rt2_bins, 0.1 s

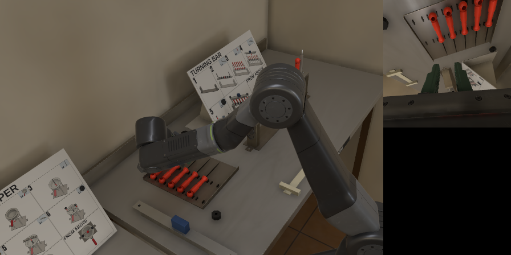R 456 377 174, 43 -39 -82, 82 54 17, 25. Base. Camera -460 473 962, 80 -11 -59, -20 -98 -9

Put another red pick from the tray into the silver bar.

0 127 129 110 117 131 133 197 128 128 128
